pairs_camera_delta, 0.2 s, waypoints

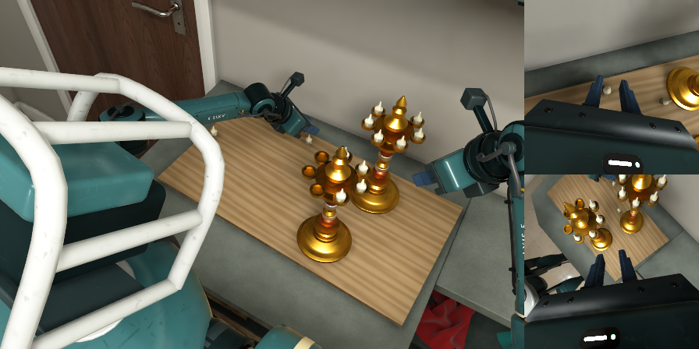R 267 1 749, -25 17 95, 88 -36 30, 26. L 122 -125 1191, 62 18 76, 47 69 -55, 29. Base. Camera 927, 0 -63 -78

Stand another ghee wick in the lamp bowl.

R: position x=+0 y=+0 z=+0 rotation rx=+0.0 ry=-0.3 rz=-0.5 | L: position x=+0 y=+24 z=+32 | base forward=+0 left=+1 turn_left=+0.0
